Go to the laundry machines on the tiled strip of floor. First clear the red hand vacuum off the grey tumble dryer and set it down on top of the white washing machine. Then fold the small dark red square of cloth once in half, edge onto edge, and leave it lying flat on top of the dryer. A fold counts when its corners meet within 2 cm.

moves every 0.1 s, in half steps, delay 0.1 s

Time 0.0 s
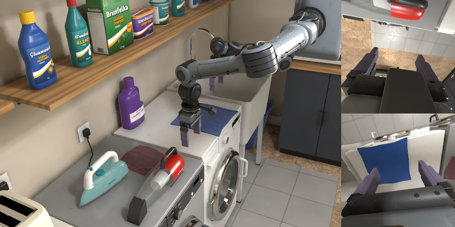C529 R549695662500600500451500413094e633670678 L511698546500600500549500587094e564601505

hold
R497498501
R492492506504496506500
R483480513511492512500
R474466523519486519500
R460448527524480529500e493494535
R452434524531474535500e492490544
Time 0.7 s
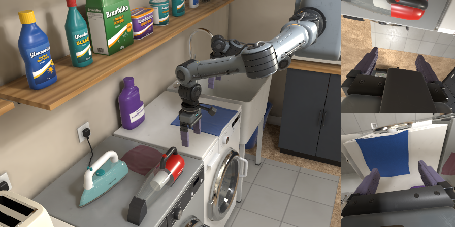C529 R545689666488599511458505409094e631669684 L511698546500600500549500587094e564601505

R444414516537464541500e488482557
R439396501543450548500e482474568
R438388476549436550500e479464573
R441388447552424546500
R447394422558414542500
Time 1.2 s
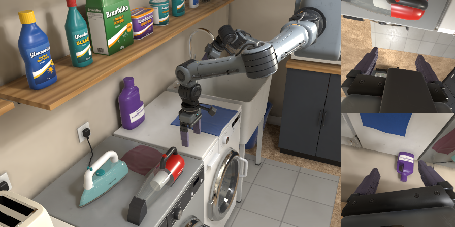C529 R529662665439574528496533406094e625660702 L511698546500600500549500587094e564601505

R456408402564408535500
R465424388572406530500e457430541
R474438380579408528500e456424532
R484454379584408527500e456418526
R496474387588410526500e460412525
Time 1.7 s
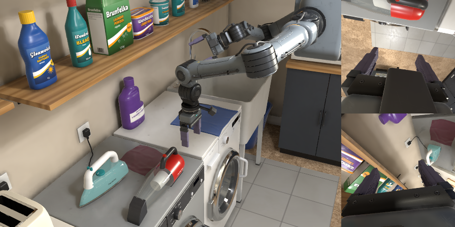C529 R519641635408540495539587469094e613639713 L511698546500600500549500587094e564601505

R509494402590412527500e465410522
R518512418588416526500e470406520
R524526438587422524500
R527536461583426523500
R529544482577428521500e489414509
